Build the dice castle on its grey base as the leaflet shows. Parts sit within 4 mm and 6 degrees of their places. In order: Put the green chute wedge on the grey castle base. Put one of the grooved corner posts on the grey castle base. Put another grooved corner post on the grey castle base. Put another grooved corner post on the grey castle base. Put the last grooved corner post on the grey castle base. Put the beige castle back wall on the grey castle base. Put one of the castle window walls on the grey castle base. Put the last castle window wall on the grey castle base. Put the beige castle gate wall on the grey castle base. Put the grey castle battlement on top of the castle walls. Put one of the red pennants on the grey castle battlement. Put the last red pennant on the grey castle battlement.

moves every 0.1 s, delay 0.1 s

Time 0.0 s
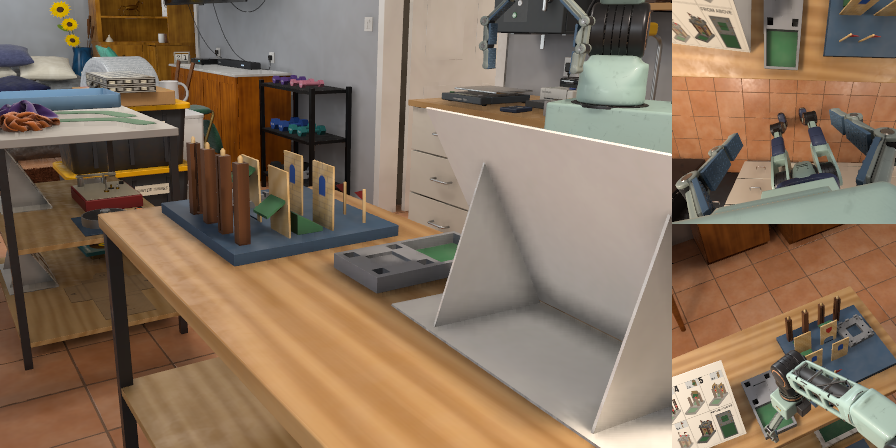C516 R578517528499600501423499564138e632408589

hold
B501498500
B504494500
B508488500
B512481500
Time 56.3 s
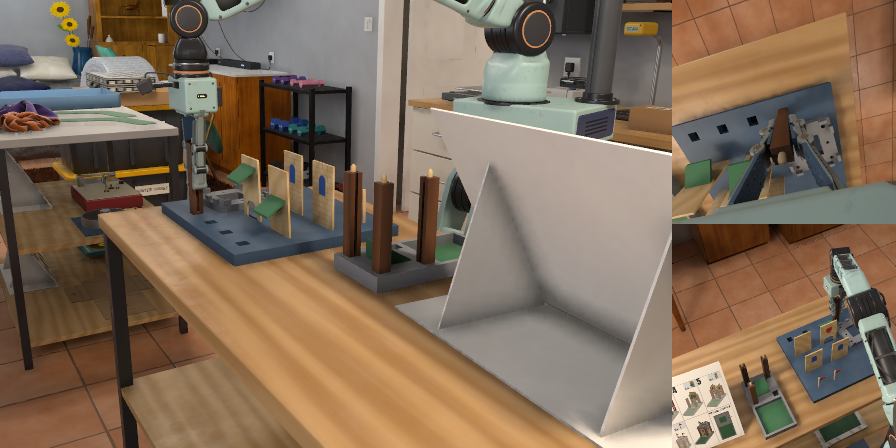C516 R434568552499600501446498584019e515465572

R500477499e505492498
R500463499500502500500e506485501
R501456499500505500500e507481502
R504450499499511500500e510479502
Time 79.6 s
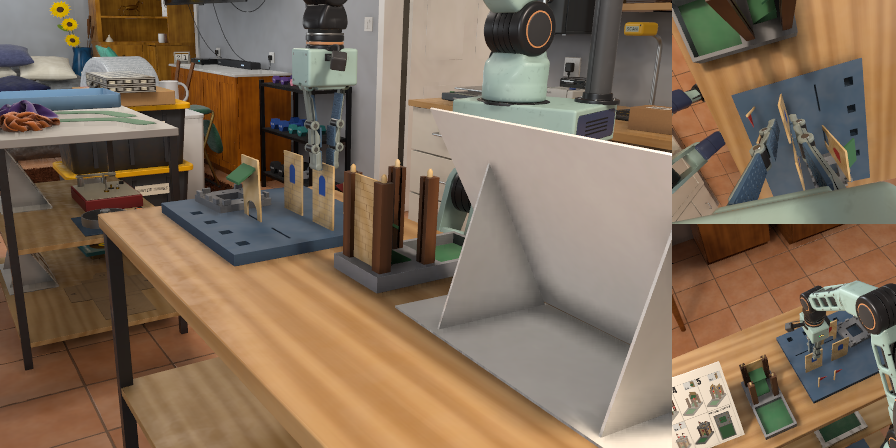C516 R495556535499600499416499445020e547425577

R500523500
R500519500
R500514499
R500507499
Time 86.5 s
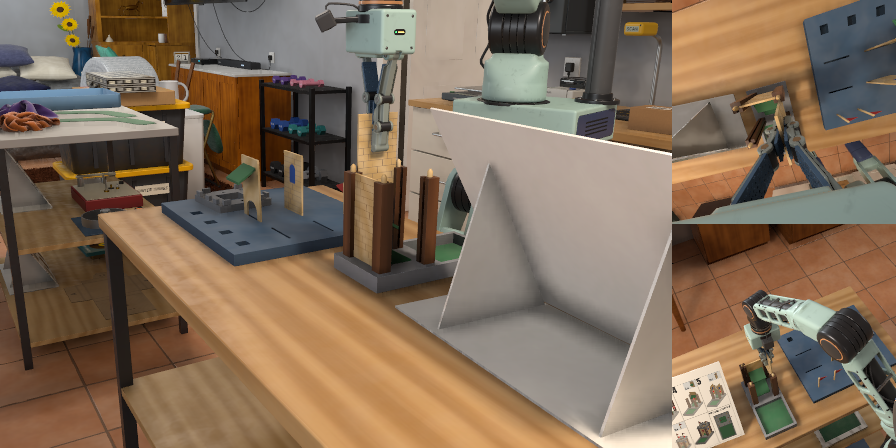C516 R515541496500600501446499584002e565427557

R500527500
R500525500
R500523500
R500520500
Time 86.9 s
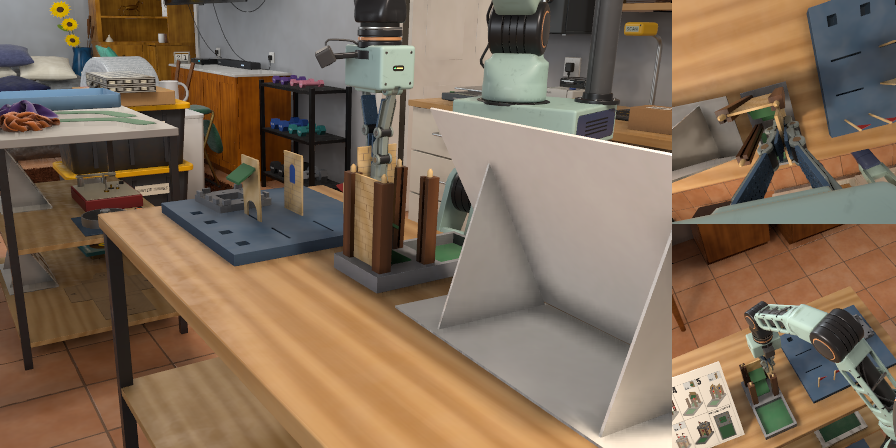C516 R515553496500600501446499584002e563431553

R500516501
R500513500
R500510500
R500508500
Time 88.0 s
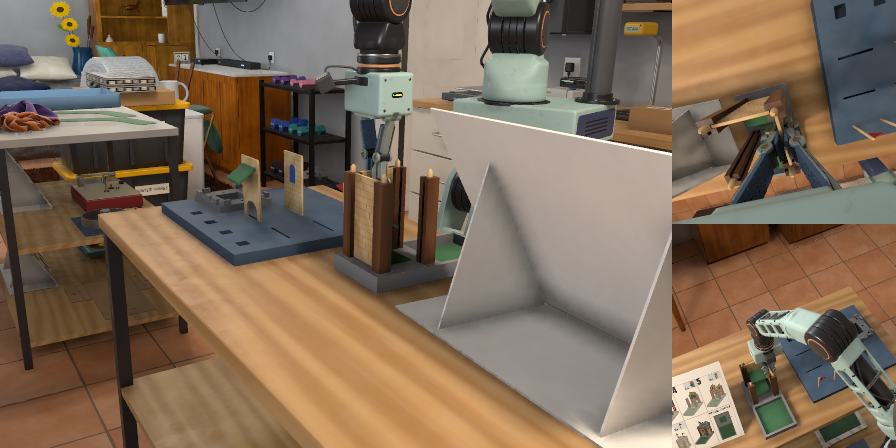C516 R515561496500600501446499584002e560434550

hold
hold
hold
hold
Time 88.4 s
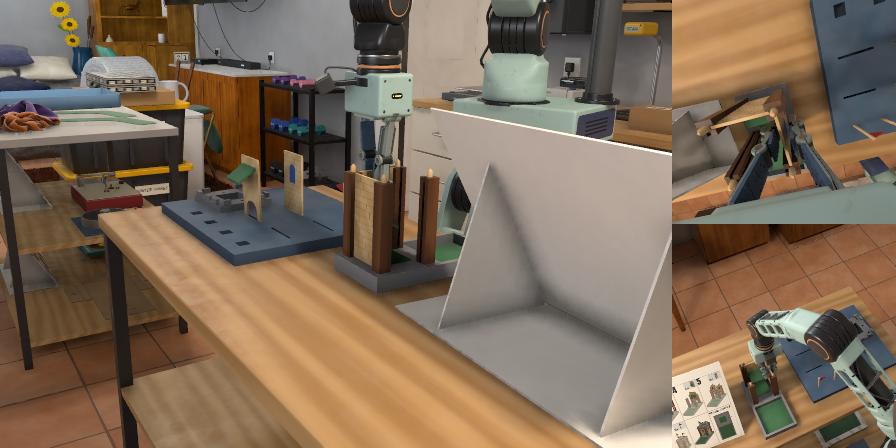C516 R515561496500600501447499585016e560434550

R500489500
R500476500
R500462500
R499456502500501500504
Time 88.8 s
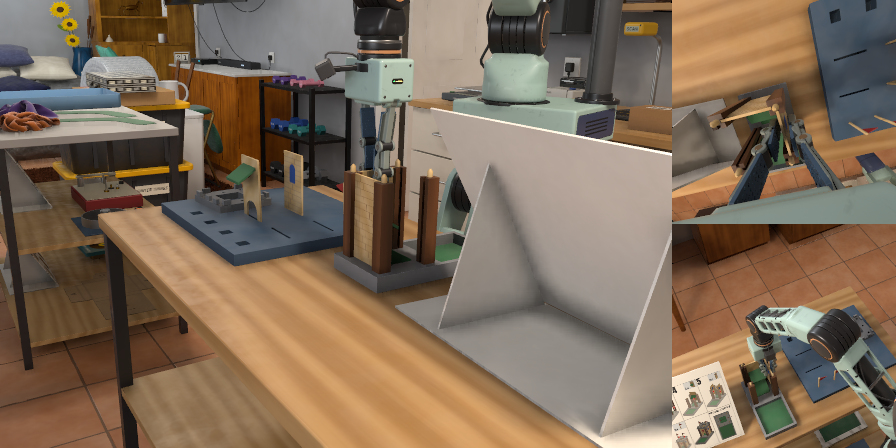C516 R515556496499600501447499585016e562432552

R495460510500506500500
R491471518501512499500
R488485523501516499500
R486495524500518500500
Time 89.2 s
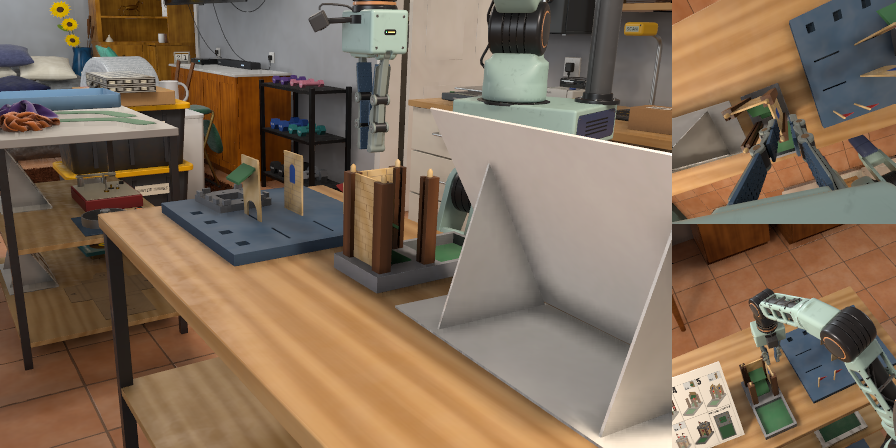C516 R513540500500600501455499589020e565425559

R486500525500519500500
R485501527500519500500
R485502527501519500500
R485501526500519500500
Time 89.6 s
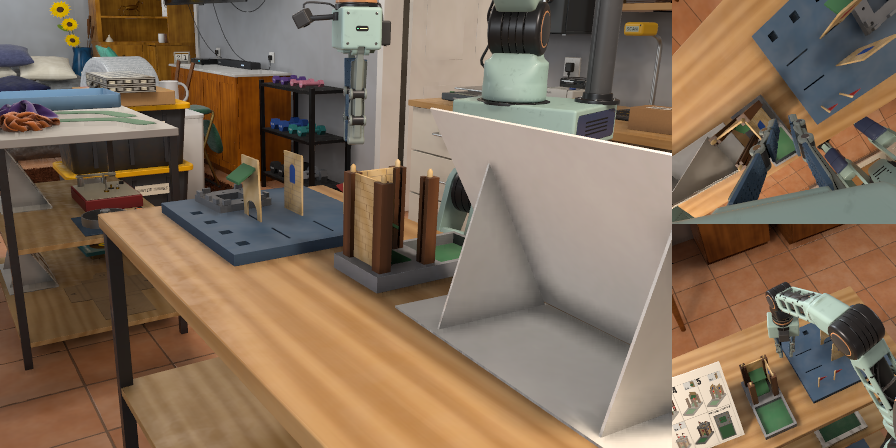C516 R505539513500600501485499599020e565423563

R485501525500519500500
R485502525500519500500
R485503526501519500500
R485502527501519500500
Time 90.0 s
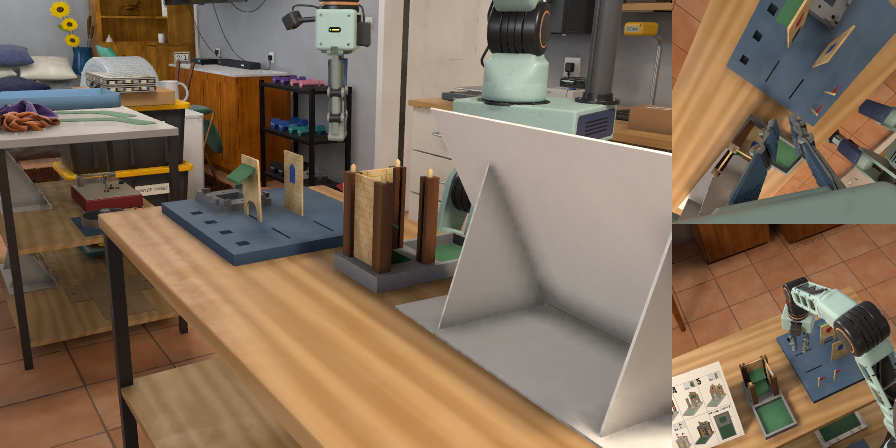C516 R499540524500600500513500599020e563422565

R485502527500519500500
R486503526500519500500
R486503526500519500500
R486503526500518500500
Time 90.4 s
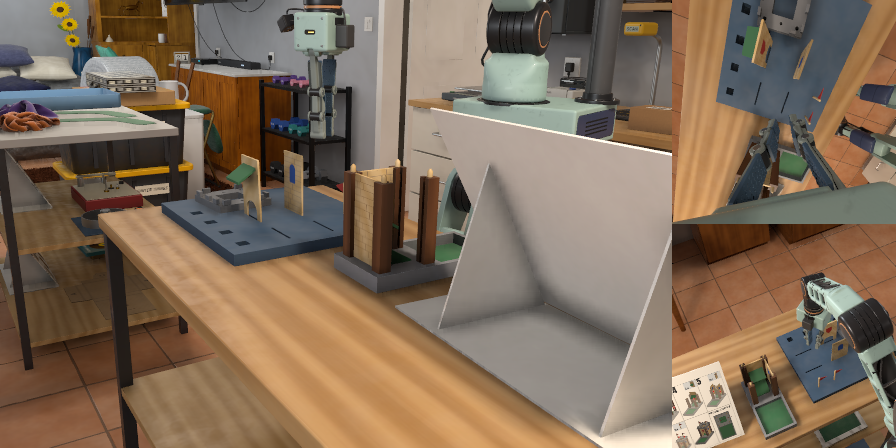C516 R492541536501600501541499591020e561422567

R485503527500519500500
R485504526500519500500
R485505525501519500500
R486506525501518500500
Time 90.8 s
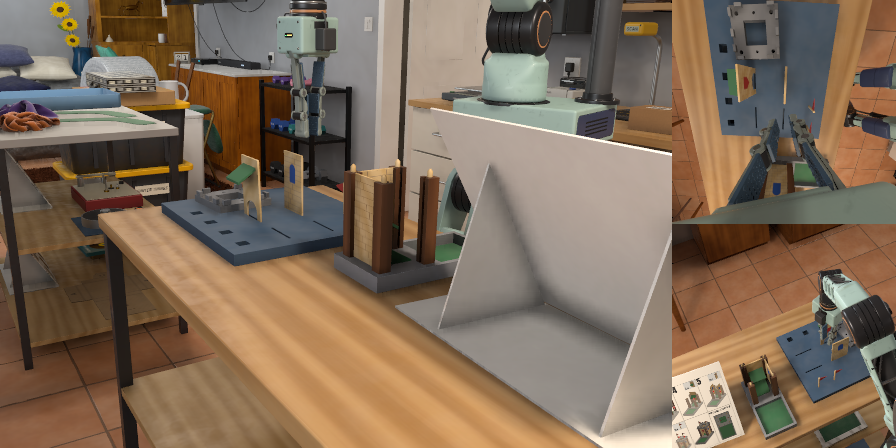C516 R486542546501600500563499578020e558423569

R486508524500517500500
R488510520500515500500
R492512514500511500500
R496513508500506500500
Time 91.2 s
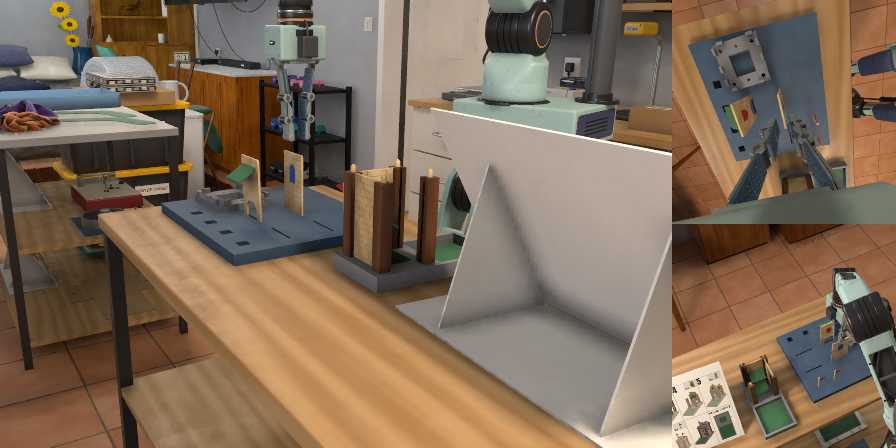C516 R480546557502600500582499558020e553425568

R498509503
hold
hold
hold
hold
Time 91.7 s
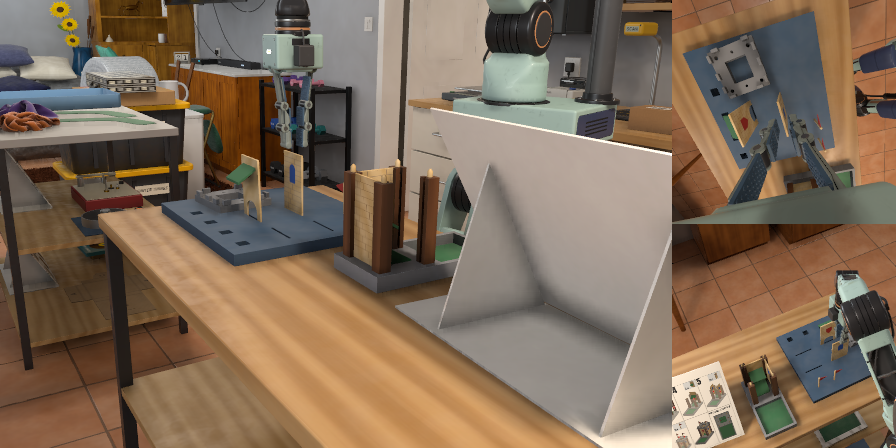C516 R479549558502600500583499555020e551427568

R500506500
R499513500500500501500
R500521501
R500525501
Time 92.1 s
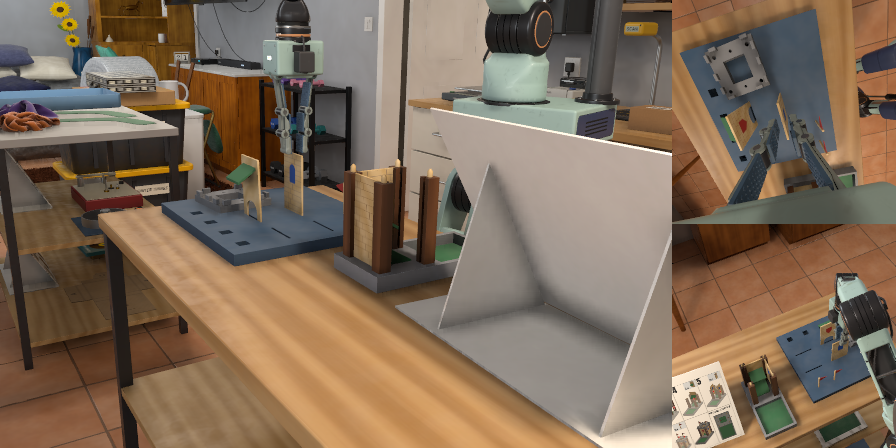C516 R479552558501600500583499555020e550428567

R500526500
R500524499
R501519500
R501513499
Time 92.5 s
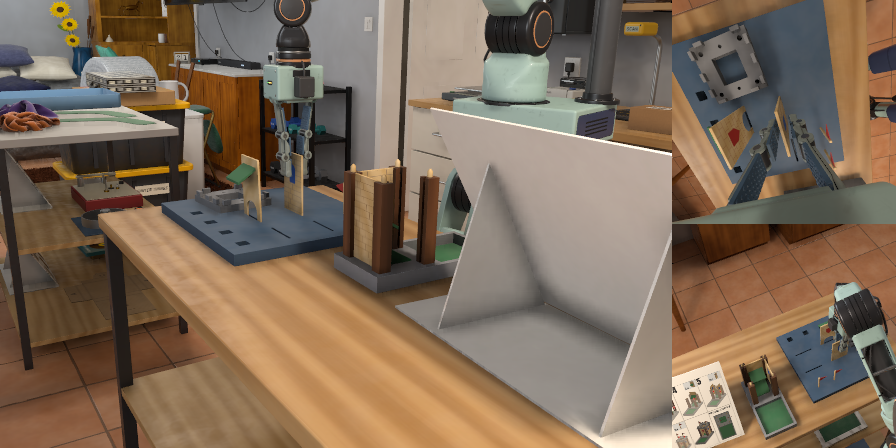C516 R479563558501600500583499555020e545432564

R500507499
R499502500500500500500
hold
hold
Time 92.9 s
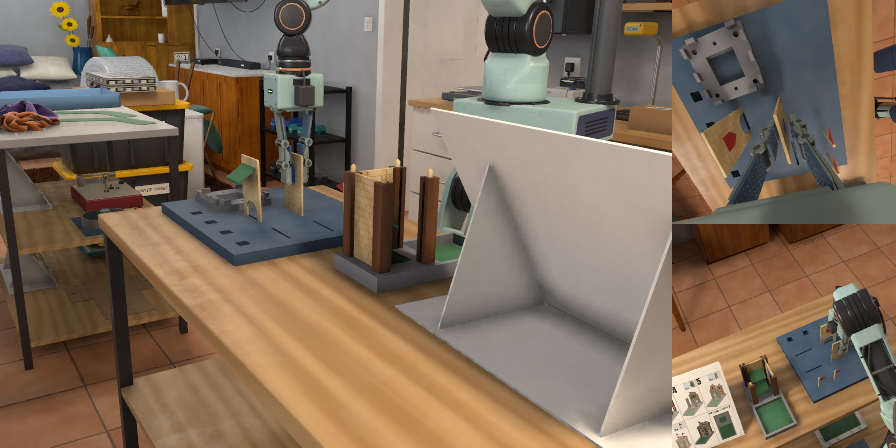C516 R479566558501600500583499555020e544434564

R500500500500500500480
hold
hold
hold
hold
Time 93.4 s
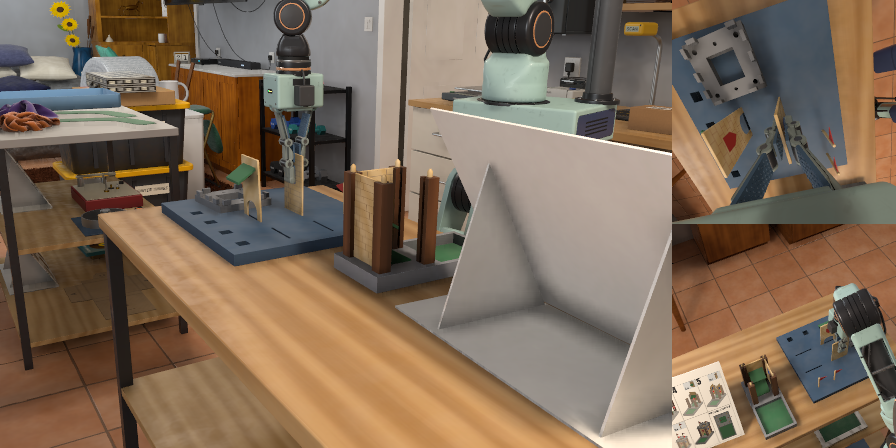C516 R479566558501600500583499555003e544434564

hold
R500489500
R501478498
R506467491500495500500
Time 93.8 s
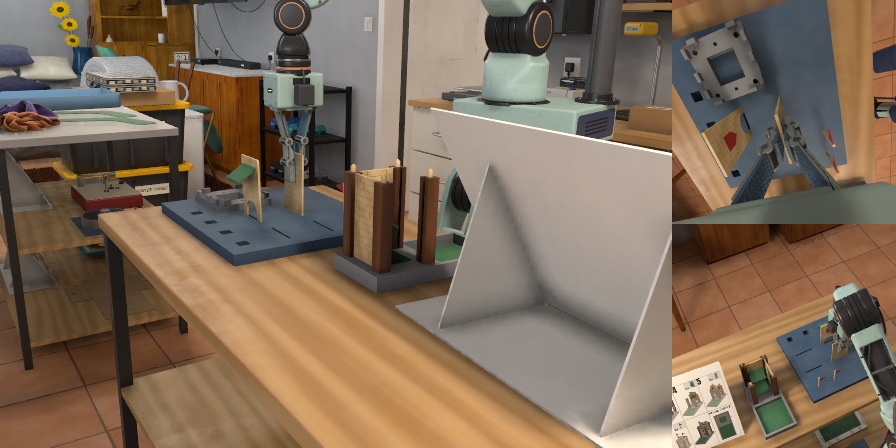C516 R479565558501600500583499555002e545433564

R511464482500489500500
R516466474501485500500
R519472469501483499500
R519477467500481499500
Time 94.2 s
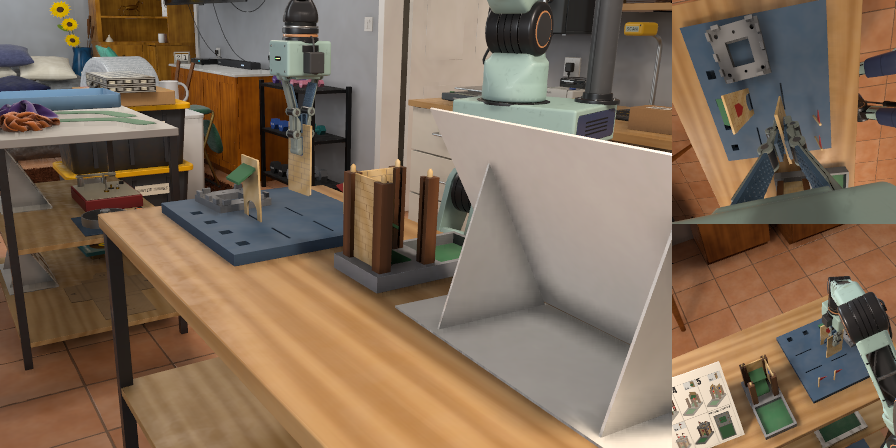C516 R483550551500600500575500566002e554426566

R518479466500481500500
R518480466500481500500
R519480466500481499500
R519479466500481499500
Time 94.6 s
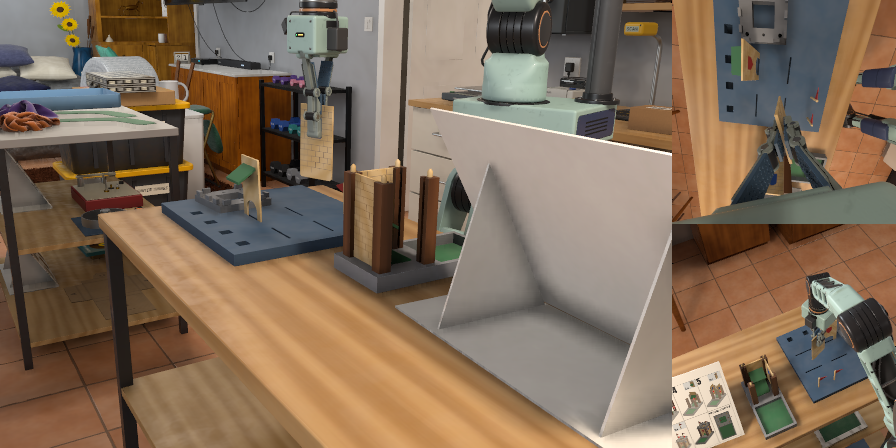C516 R491540536500600501553499585002e561422567

R519479466500481500500
R520479466500481500500
R521480467500481500500
R519481467500481500500
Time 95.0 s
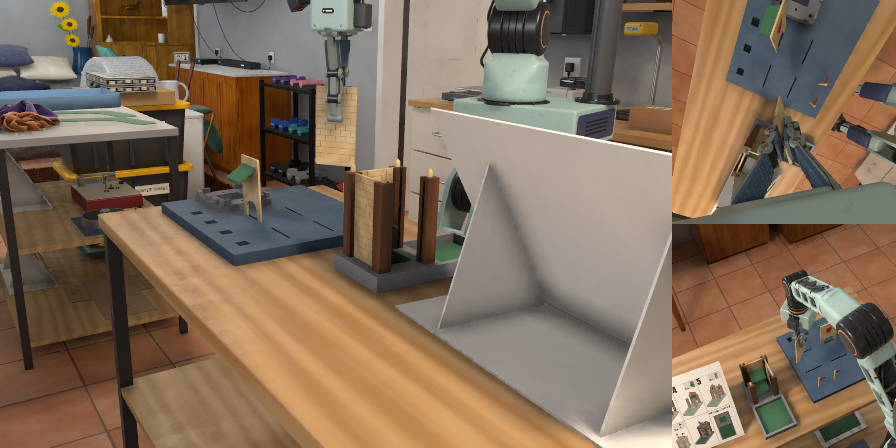C516 R500531522500600501527499596002e566420567

R519481466500481499500
R519480466500481499500
R519480467500482500500
R519480467499482500500
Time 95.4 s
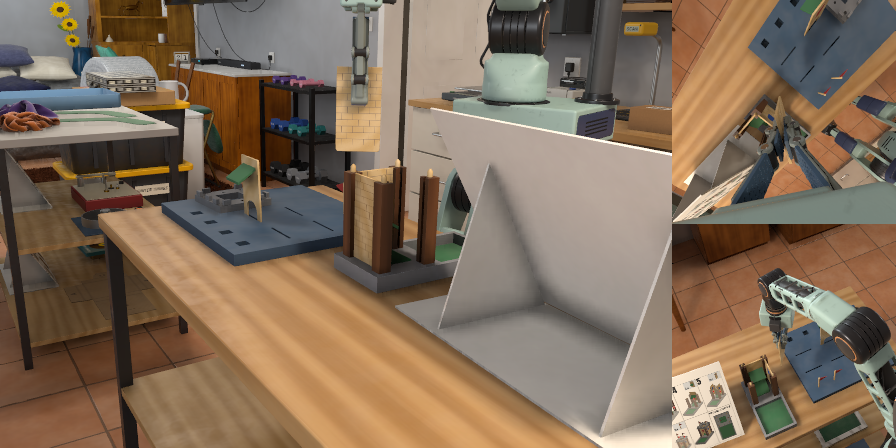C516 R509523507500600502498498600002e569421565

R519480466500481499500e505505489
R519483466500481499500
R520488466500481500500
R518500468500482500500
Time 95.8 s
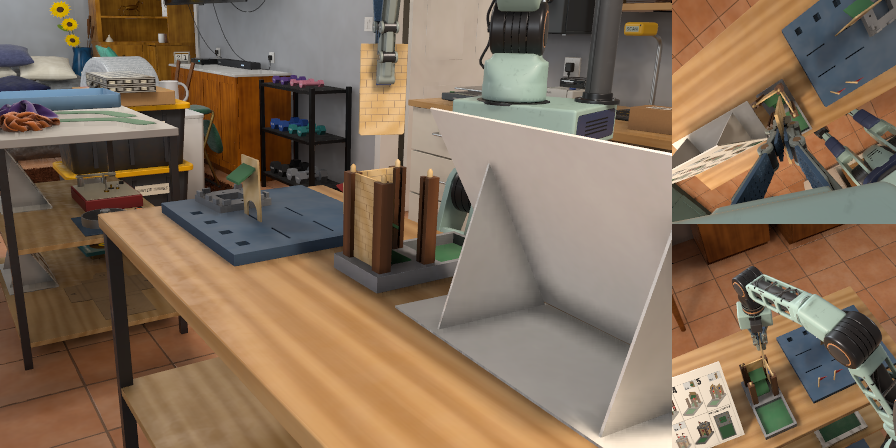C516 R518514492500600502471498596002e571423560

R516510471499483500500
R511523479499488500500
R507529490499494500500
R503526496
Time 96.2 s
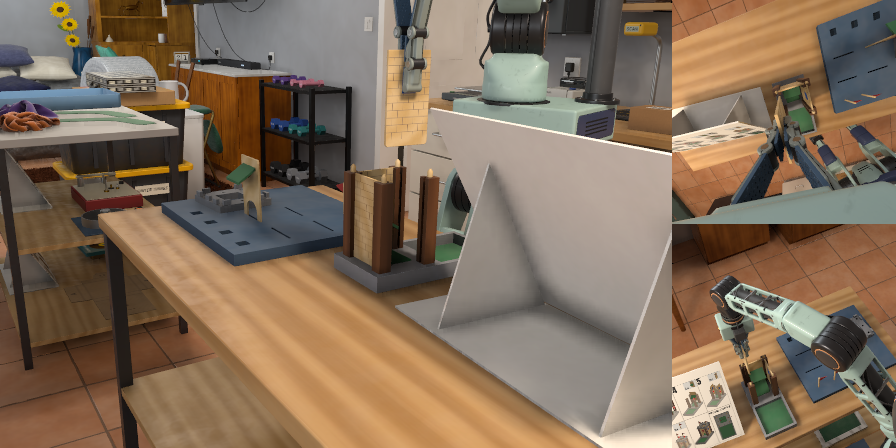C516 R525518480499600502449498586002e571427554

R501519499
R500511500500500500500
hold
hold
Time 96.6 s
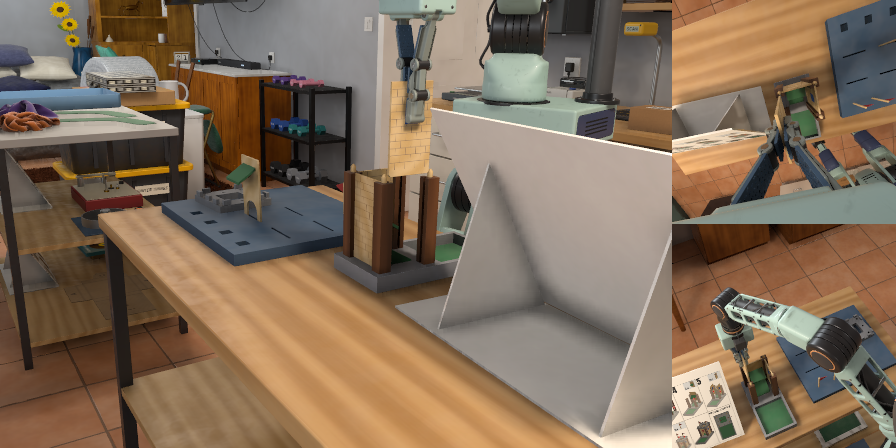C516 R526527479499600501447499585002e570429552

hold
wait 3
R500501500
R500502500
R500504500501499499500
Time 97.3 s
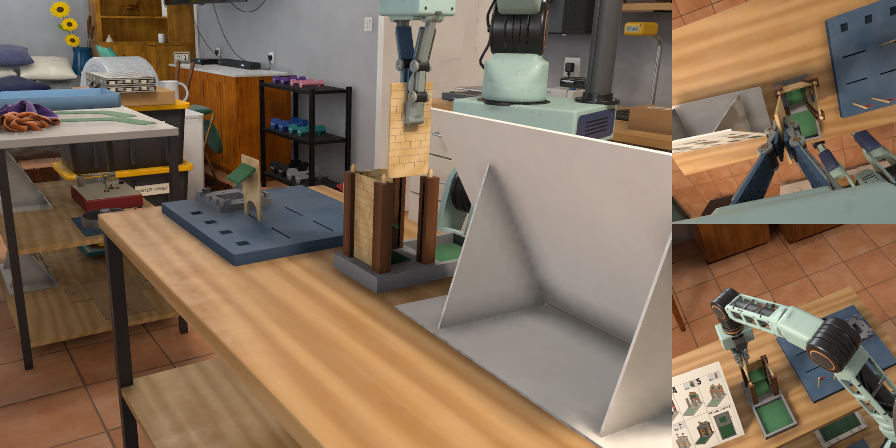C516 R526527479499600501447498585002e570429552

R500504499
R500505499500500500500
R500504500
R500504501
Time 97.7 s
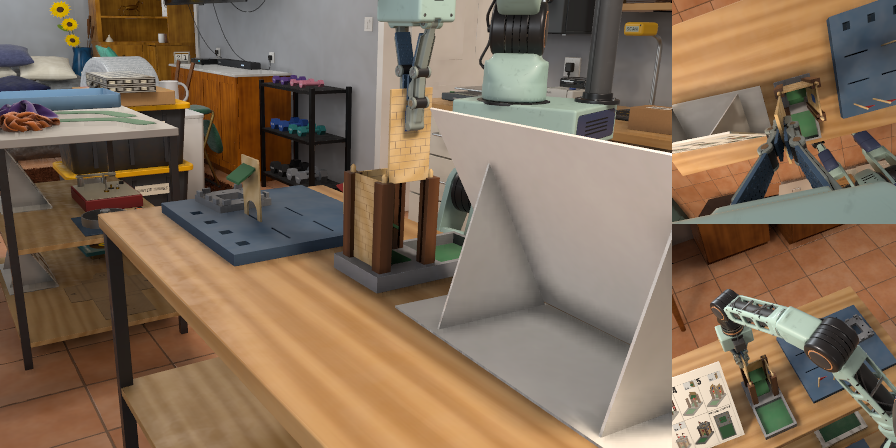C516 R526529479500600502447498585002e570430551

R500504500
R501504500
hold
hold
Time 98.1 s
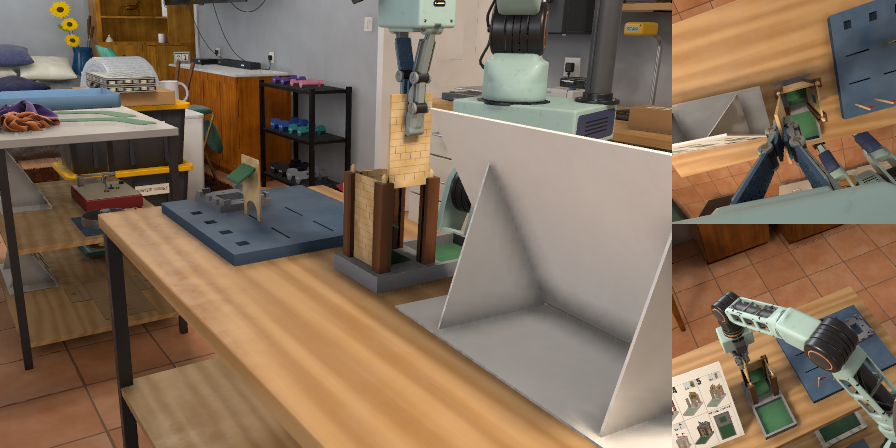C516 R526531479500600502447498585002e570430550

hold
R499507500
R499515500
R500523500
R500527501
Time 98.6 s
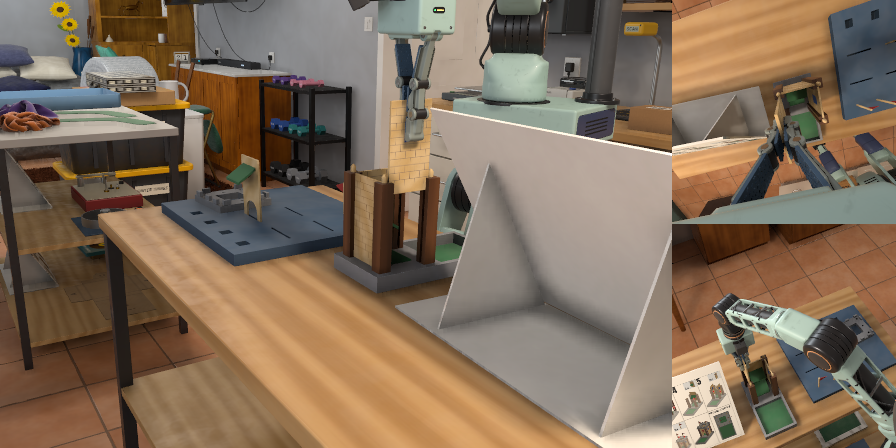C516 R526534479500600502447498585002e569431550

R500528501
R499529500
R499528499
R500526499
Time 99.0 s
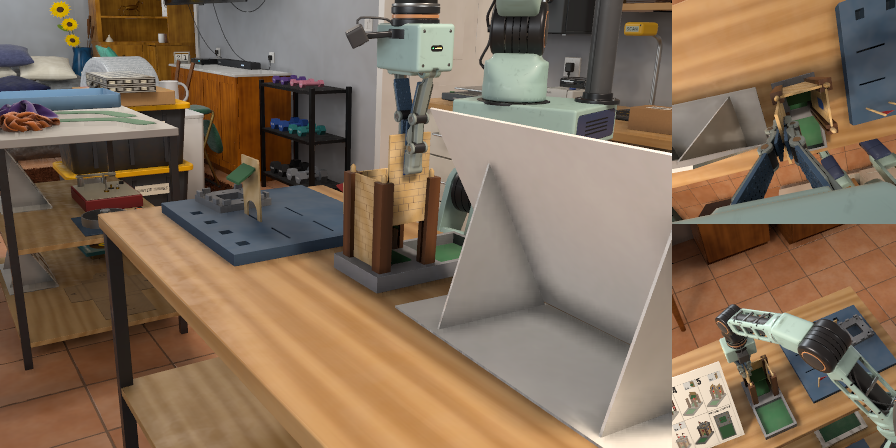C516 R526546479500600502447498585002e568434546

R500523500
R500521501
R500517501
R500513500
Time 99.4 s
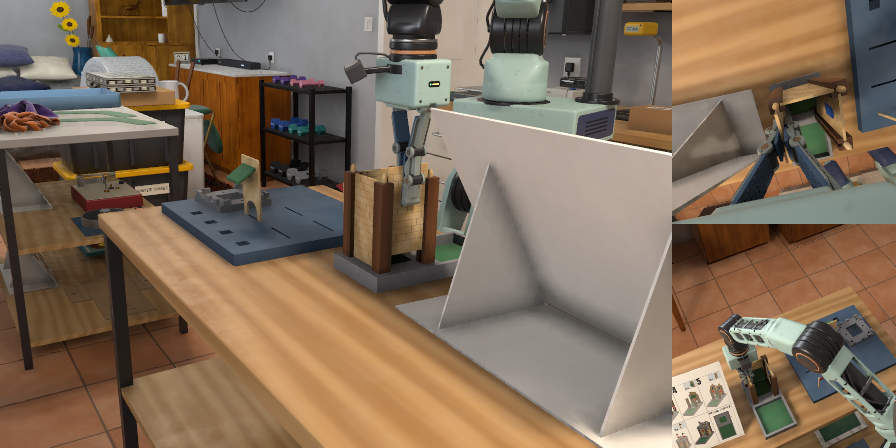C516 R526557479500600502447498585002e566438543

R500510500
R501508500
hold
hold
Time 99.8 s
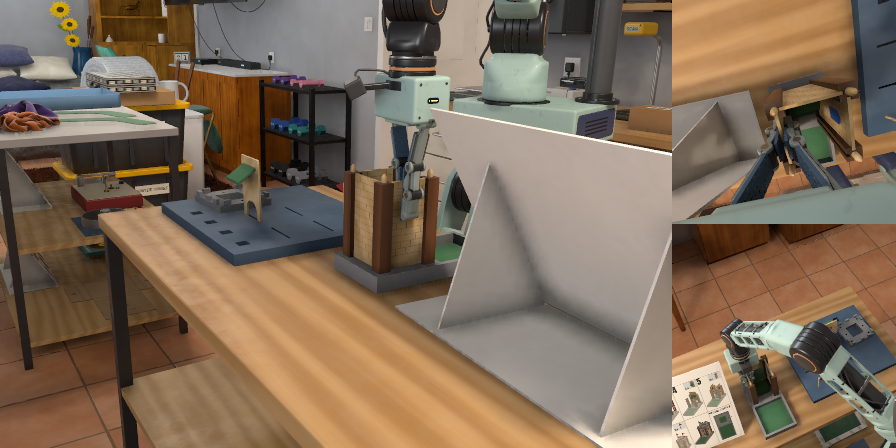C516 R526561479500600502447498585002e565440541

hold
R500500500
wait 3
R500500500500500500514
R500500500500500500510
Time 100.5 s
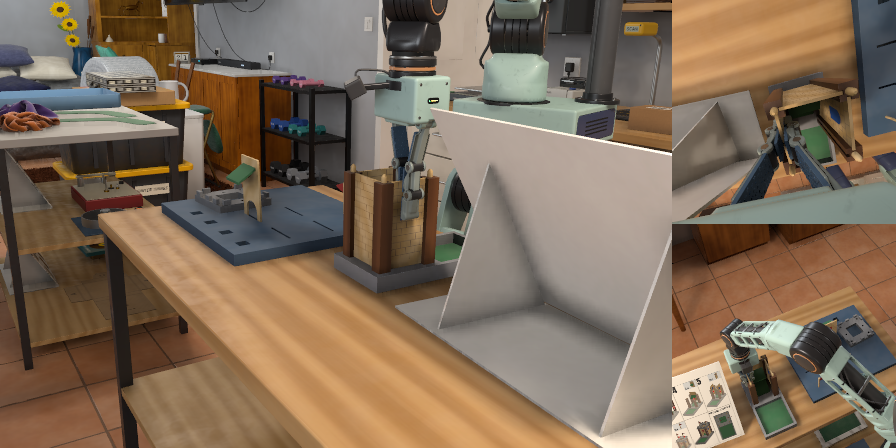C516 R526561479500600502447498585002e565440542

hold
hold
hold
hold
R500490500
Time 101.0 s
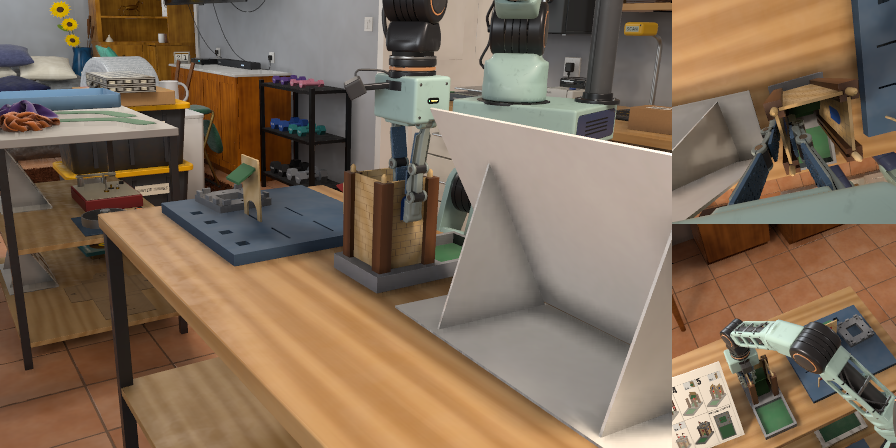C516 R526561479500600502447498585016e565440542

R501477501
R501462500
R499455502500499500504
R490460510500493500500
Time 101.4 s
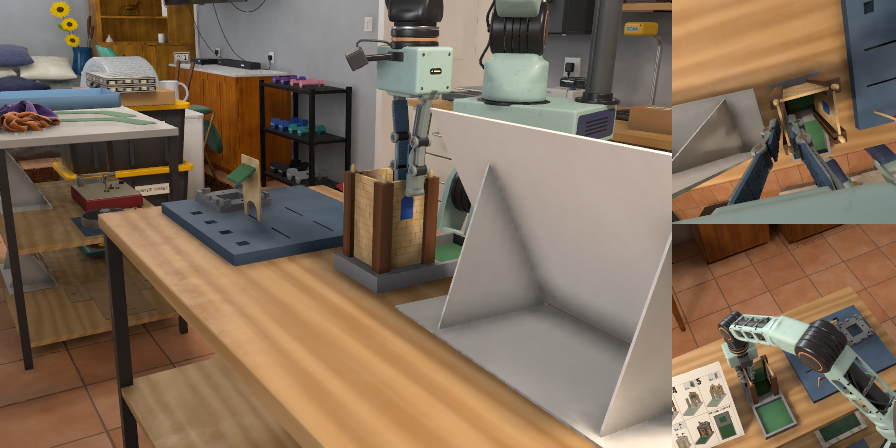C516 R526549479500600501447499585016e567436545

R481471520501487500500
R476486526501483499500
R474496528500481499500
R472501529500480499500
